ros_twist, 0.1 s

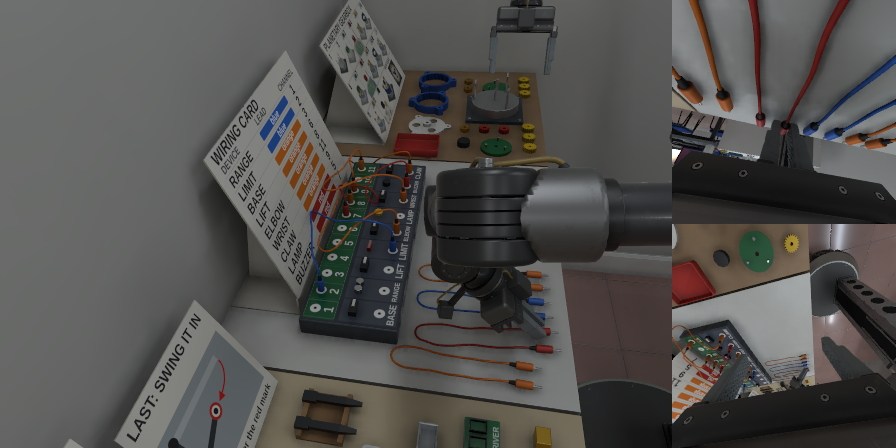R 381 -392 244, 0 42 -91, -100 0 0, 100. L 337 124 21, -67 -3 -74, 5 -100 0, 11. Base. Camera 469 762 739, 23 -75 -63, -97 -23 -8

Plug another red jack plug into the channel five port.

right_twist: {linear: {x: 0.000, y: 0.000, z: 0.000}, angular: {x: 0.00, y: 0.00, z: 0.00}}
right_gripper: {position: 0.100}
left_twist: {linear: {x: 0.031, y: -0.010, z: 0.125}, angular: {x: -0.07, y: -0.41, z: -0.36}}
left_gripper: {position: 0.000}
cmd_vel: {linear: {x: 0.000, y: 0.000}, angular: {z: 0.00}}
